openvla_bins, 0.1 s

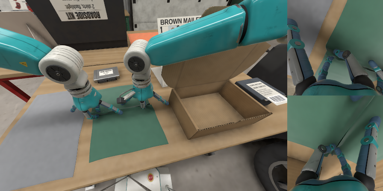R 2 40 411, 6 66 75, 6 -75 65, 1, tips 0 -7 124, 92 0 112, 0 7 124, -96 0 109. L -185 71 384, 0 67 74, 6 -74 67, 0, tips 0 4 123, 96 0 108, 0 -10 123, -96 0 108. Base. Head 0 48. Camera 1146, 0 -67 -74

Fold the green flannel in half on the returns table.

127 127 127 128 128 128 0 128 131 126 127 128 129 128 123 124 129 128 129 128 127 127 128 128 128 1 128 128 128 128 128 128 128 128 128 128 128 128 128 128 128 128 128
